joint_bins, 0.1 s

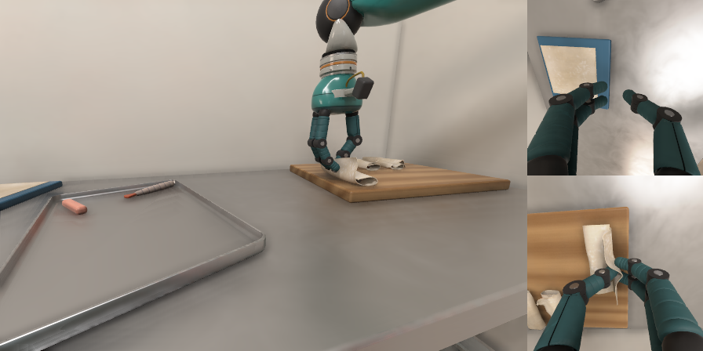R joints 130 80 -102 105 105 -80 -36, 506 -274 903, 0 -6 -100, 9 99 -6, 0, tips 0 -4 145, 12 7 147, -12 8 147. L joints 116 92 -79 113 97 -81 48, 507 308 936, 19 0 -98, -98 1 -19, 21, tips 0 20 145, 12 -19 146, -12 -18 147. Torso joints 381. Base. Head -18 12. Camera 184 -29 958, 93 -30 -21, -31 -95 0

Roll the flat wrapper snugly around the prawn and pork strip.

129 122 127 127 125 123 133 0 128 128 128 128 128 128 128 128 128 128 128 128 128 128 128 128 44 128 128 128 128 128 128 128 128 128 128 128 128 128 128 128
